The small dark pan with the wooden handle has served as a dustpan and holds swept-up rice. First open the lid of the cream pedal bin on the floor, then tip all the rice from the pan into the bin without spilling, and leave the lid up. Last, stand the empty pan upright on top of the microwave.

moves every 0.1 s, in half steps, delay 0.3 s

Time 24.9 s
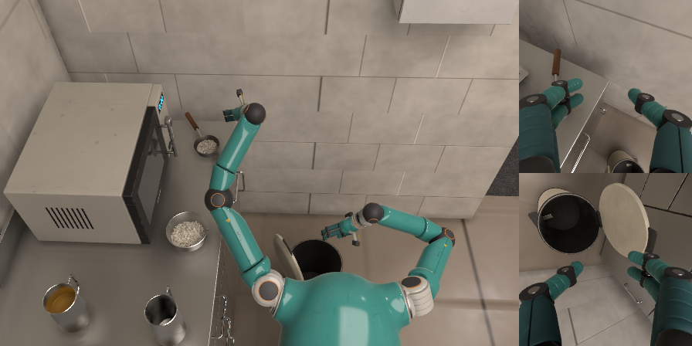C552 R568915494446583512417450474059t500461646i512537647m488537647e669898471 L475819571472564571593500537059t500539646i512463647m488463647e462823475

R587534495492512519500
R585534496492512519500
R585536494494512519500
R584538490494510519500
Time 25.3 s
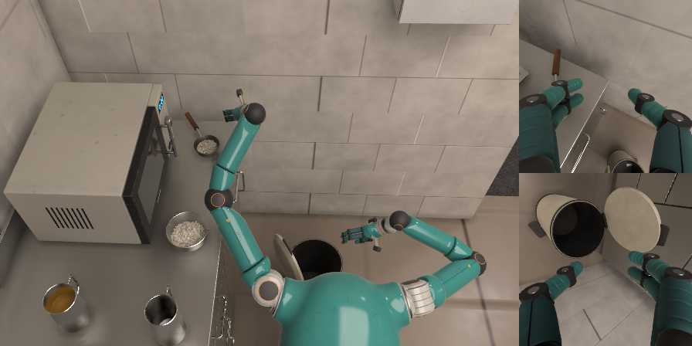C552 R587921493435575513424437483059t500461646i512538647m488538647e688898445 L475819571472564571593500537059t500539646i512463647m488463647e462823475

R583538487492510519500
R582538485492510519500
R578538483492510519500
R570536483493510517500
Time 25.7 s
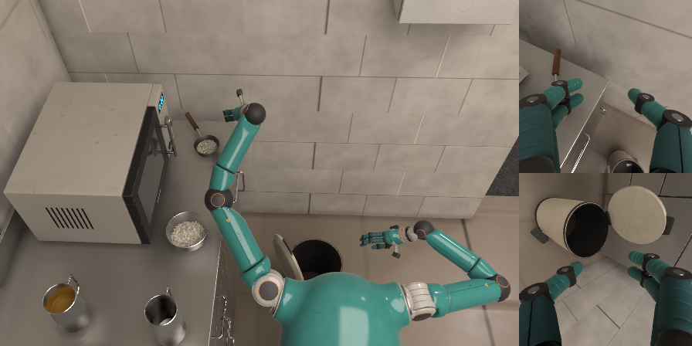C552 R605928492426565516433426492059t500461646i512538647m488538647e696896422 L475819571472564571593500537059t500539646i512463647m488463647e462823475

R563534483494510515500
R558532482496508513500
R551530484496506513500
R546528485495506511500
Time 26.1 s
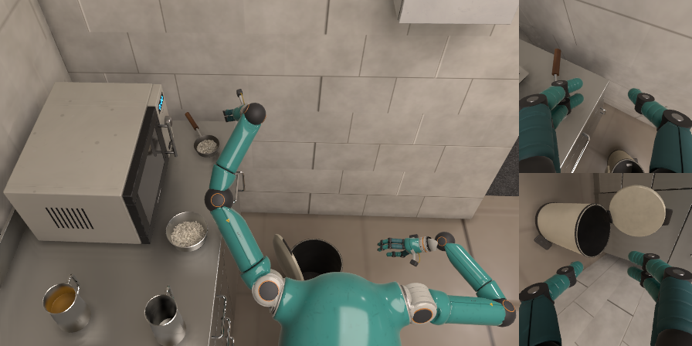C552 R621936488419556519444417501059t500461646i512538647m488538647e694904406 L475819571472564571593500537059t500539646i512463647m488463647e462823475

R541524487495506509500
R537522488496506507500
R532518491498504508500e494506486
R525516493498502508500
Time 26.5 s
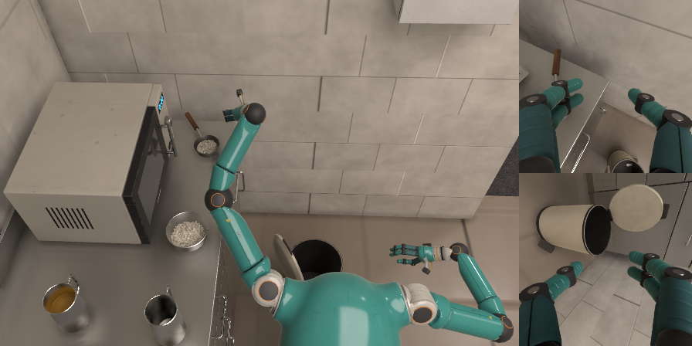C552 R631941485415549521451413506059t500461646i512538647m488538647e692909399 L475819571472564571593500537059t500539646i512463647m488463647e462823475

R519514493498502506500
R516512494499502504500
R511506497498502501500
R506504500
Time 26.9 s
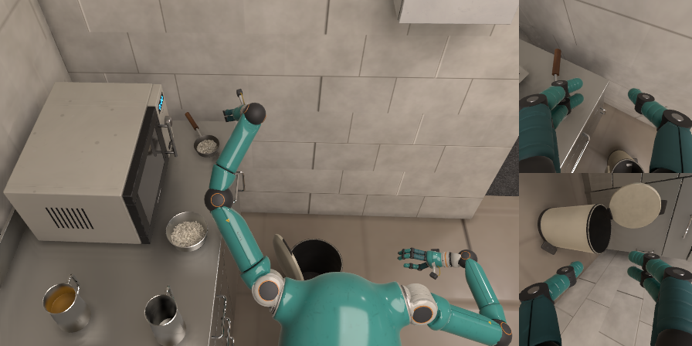C552 R638945483413544523457410510059t500461646i512538647m488538647e690911395 L475819571472564571593500537059t500539646i512463647m488463647e462823475

R502502499
hold
hold
hold
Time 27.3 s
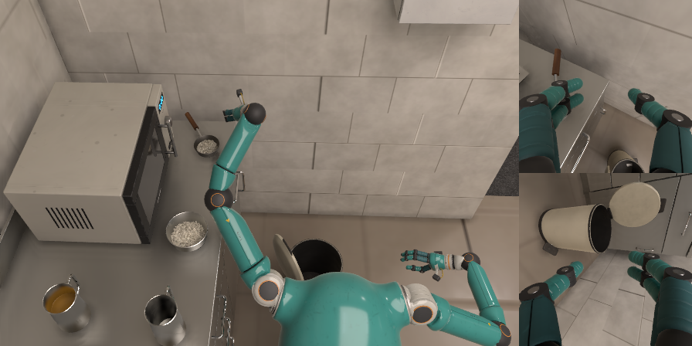C552 R640947483413543523458410511059t500461646i512538647m488538647e690912395 L475819571472564571593500537059t500539646i512463647m488463647e462823475

R500498500 L500502500
R499494502e494508498
R499488502e488512499 Le496494499
R500484500502500501500e486508498 Le495490496
R500480500e486500498 L500502500e491486495
R500476500e488494499 L499504502e490484493
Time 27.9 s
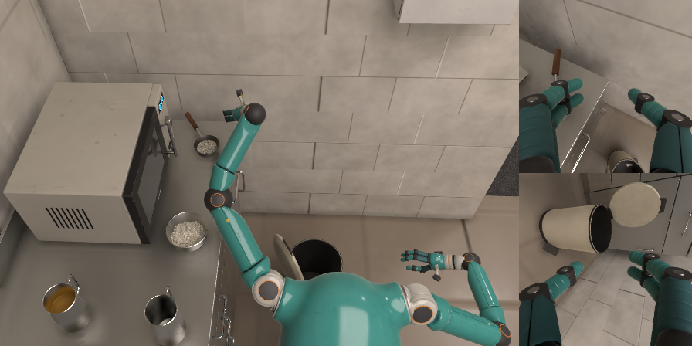C552 R640946483413543523458410511059t500461646i512538647m488538647e688913395 L475819571472564571593500537059t500539646i512463647m488463647e462823475

R500472500e489488501 Le490480493
R500470500e489484501 Le488478492
R499466502e489478501 L500502500e488474490
R500462500e489474501 Le488472490
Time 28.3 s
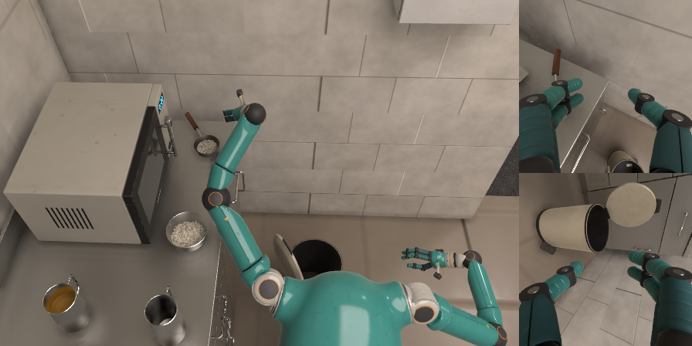C552 R640941483413543524459410510059t500461646i512538647m488538647e686912394 L475819571471564571593500537059t500539646i512463647m488463647e460819474

R500460500e490472499 Le488472490
R500458500e491472502 Le488472490
R500458500e491472502 Le490472491
R500456500e492470500 Le492472493
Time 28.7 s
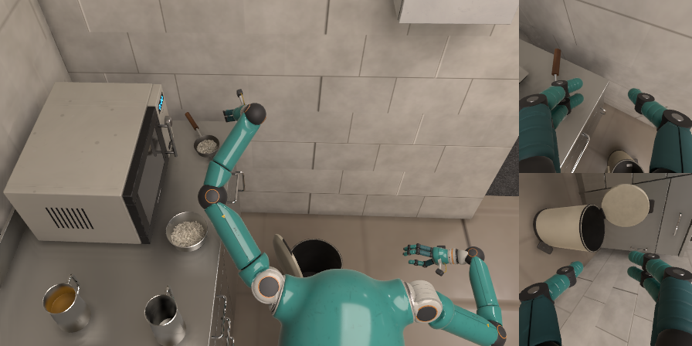C552 R640933483413543524459410510059t500461646i512538647m488538647e684907394 L475819571471564571593500537059t500539646i512463647m488463647e457813471

R500458500e494468500 Le492472493
R500458500e494468500 Le492472493
R500458500e493468502 Le492470493
R500458500e493468502 Le493468494
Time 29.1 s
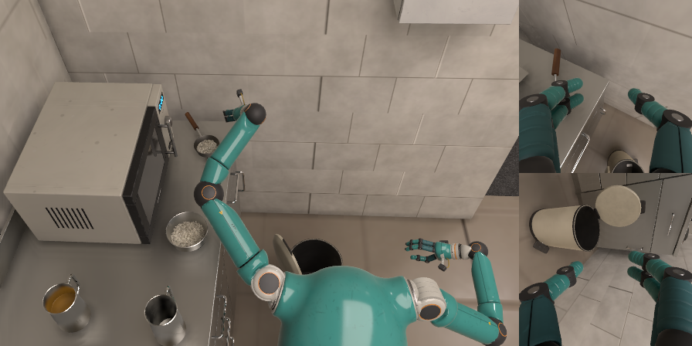C552 R640924483413543524459410510059t500461646i512538647m488538647e682902395 L475819571471564571593500537059t500539646i512463647m488463647e456809470

R500462500e493468502 Le493470494
R499464502e493468502 L500500500e493470494
R499466502e493470502 Le495470494
R500470500e494474500 Le495474494
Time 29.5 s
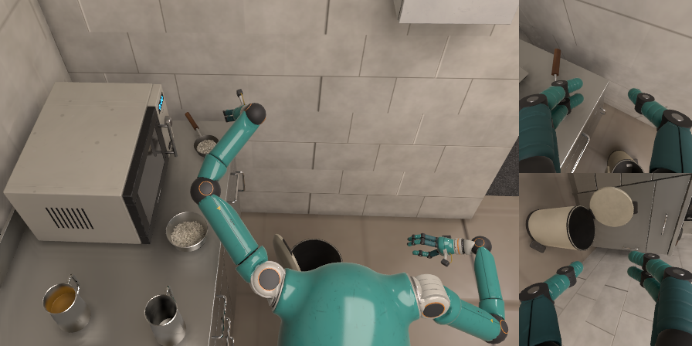C552 R640915483413543524459410510059t500461646i512538647m488538647e681895395 L475819571471564571593500537059t500539646i512463647m488463647e454802469

R501474498e496480501 Le497480497
R500478500e496484501 L500498500e497484497
R500484500e496488501 Le499488498
R500488500e496494501 L501496498
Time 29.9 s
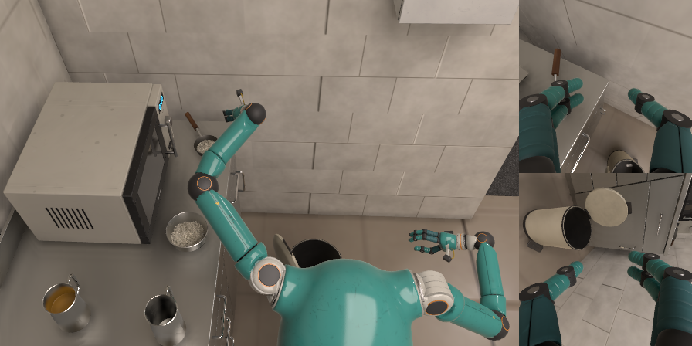C552 R640907483413543524459410510059t500461646i512538647m488538647e679888395 L475819571471564571593500537059t500539646i512463647m488463647e453795467

R500492500e496498501
R500496500e498500501
hold
hold
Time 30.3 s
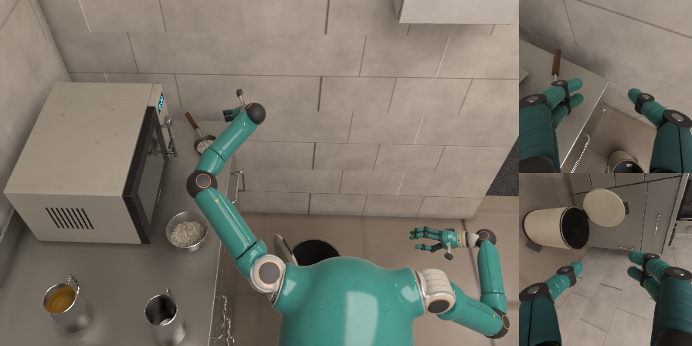C552 R640905483413543524458410510059t500461646i512538647m488538647e678886395 L475819571472564571593500537059t500539646i512463647m488463647e452793467

hold
L498498501t500495500i500505500m500505500
L493500502501500498500
L487502502t500495500i500505500m500505500
L480502504503498497500
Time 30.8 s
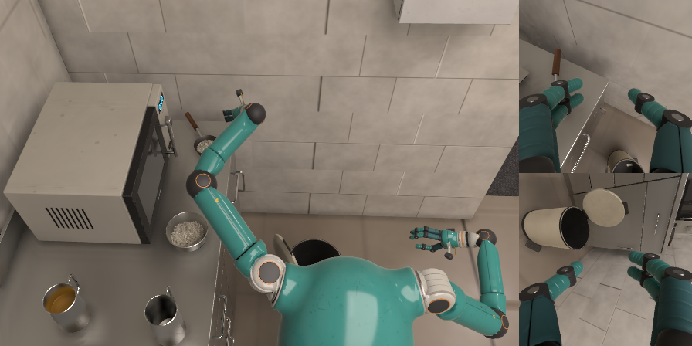C552 R640904483413543524459410510059t500461646i512538647m488538647e678886396 L475819571472564571593500537058t500538646i512463647m488463647e452793467

L475502507504498495500t500491498i500507498m500507498
L469504507504498495500t500496499i500503499m500503499
L460508509504498493500t500492498i500507499m500507499
L455512510505498491500t500503501i500498501m500498501
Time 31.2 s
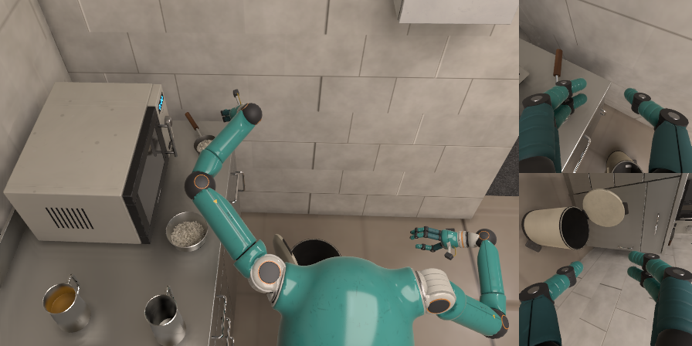C552 R640904483413543524459410510059t500461646i512538647m488538647e678886396 L471820572473564572592497538046t500532645i512469647m488469647e451794466

L451516511505496491500t500503501i500498501m500498501
L445518511505496489500
L443520510507496490500
L440524512507496490500
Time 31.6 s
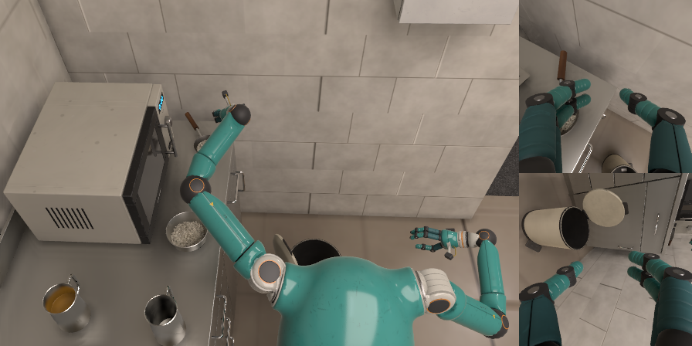C552 R640904483413543524458410510059t500461646i512538647m488538647e678886396 L463821574475563573591491539040t500529645i512472646m488472646e448796464

L440526512506496487500
L442530512506496487500
L445530511507496490500
L449530510507496490500
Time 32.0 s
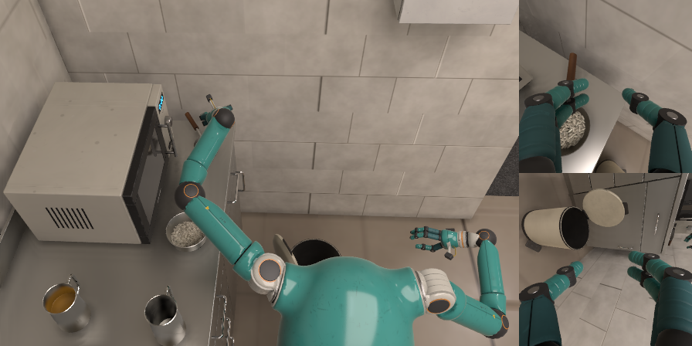C552 R640904483413543524458410510059t500461646i512538647m488538647e678886396 L449827577478562575589480542044t500531645i512470647m488470647e442801461

L454530507505496491500
L458530506504496493500
L467528507504498495500
L471526506504498495500e497506497
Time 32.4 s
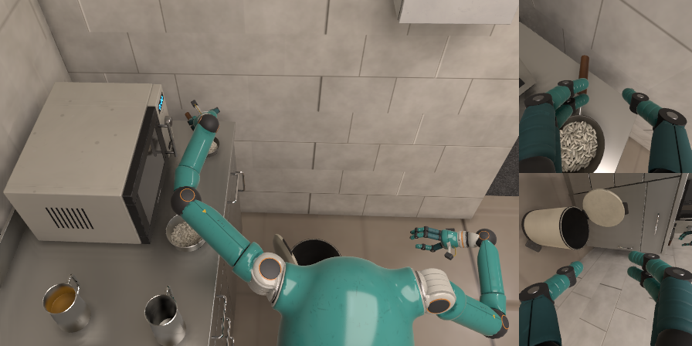C552 R640904483413543524458410510059t500461646i512538647m488538647e678886396 L438834579480560577585472544044t500531645i512470647m488470647e439805460

L478520504
L485516502501500498500
L489512501501500498500
L493508502
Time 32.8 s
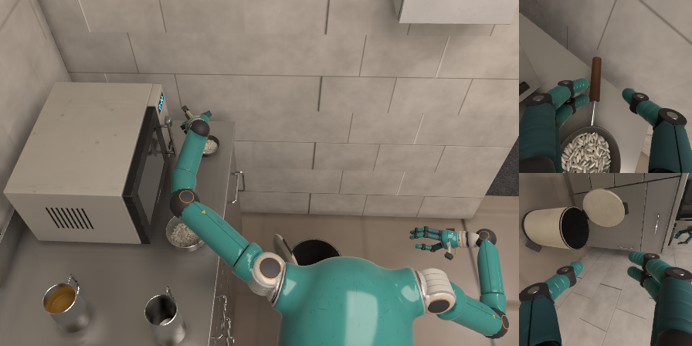C552 R640904483413543524458410510059t500461646i512538647m488538647e678886396 L432839580481559579584468544044t500531645i512470647m488470647e439806459

L496504501
L500502500
hold
hold
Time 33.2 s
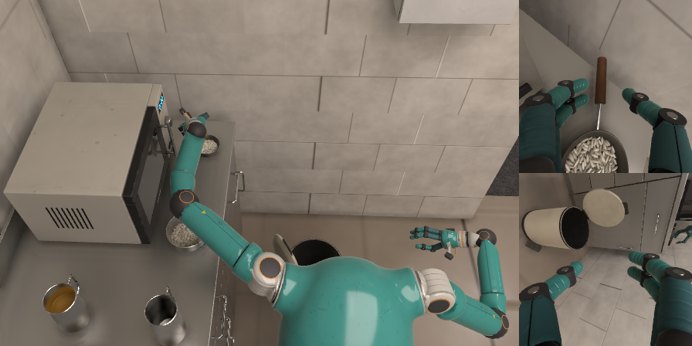C552 R640904483413543524458410510059t500461646i512538647m488538647e678886396 L430841580482559579583467544044t500531645i512470647m488470647e438808460

Li500501500m500501500
L499502502t500496499i500503499m500503499
L499506504t500498500i500502500m500502500
L500510506501500498500t500496499i500503499m500503499
L500514506t500501500i500499500m500499500
L500516508t500500501i500500501m500500501
L499520510500498500500t500501501i500499501m500499501
